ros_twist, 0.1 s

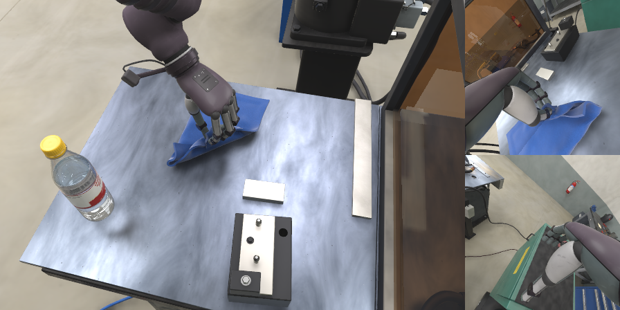R 475 -326 465, 0 0 -100, 100 0 0, 114, tips 15 -24 137, 21 109 141, 4 109 141, -13 110 136, -28 111 118. L 360 665 52, 7 -3 -100, -90 42 -8, 0, tips 15 -30 140, 21 -46 141, 4 -44 141, -13 -42 136, -27 -45 121. Camera 518 250 639, -15 54 -83, 97 23 -2

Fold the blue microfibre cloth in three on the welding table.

right_twist: {linear: {x: 0.000, y: 0.000, z: 0.000}, angular: {x: 0.00, y: 0.00, z: 0.00}}
right_gripper: {position: 0.114}
right_thumb: {thumb_x: 0.000, thumb_y: 0.000, thumb_z: 0.000}
right_index: {index_x: 0.000, index_y: 0.000, index_z: 0.000}
right_middle: {middle_x: 0.000, middle_y: 0.000, middle_z: 0.000}
right_ring: {ring_x: 0.000, ring_y: 0.000, ring_z: 0.000}
right_little: {little_x: 0.000, little_y: 0.000, little_z: 0.000}
left_twist: {linear: {x: -0.067, y: 0.056, z: -0.003}, angular: {x: -0.04, y: -0.10, z: -0.06}}
left_gripper: {position: 0.000}
left_thumb: {thumb_x: 0.000, thumb_y: 0.000, thumb_z: 0.000}
left_index: {index_x: 0.000, index_y: 0.000, index_z: 0.000}
left_middle: {middle_x: 0.000, middle_y: 0.000, middle_z: 0.000}
left_ring: {ring_x: 0.000, ring_y: 0.000, ring_z: 0.000}
left_little: {little_x: 0.000, little_y: 0.000, little_z: 0.000}
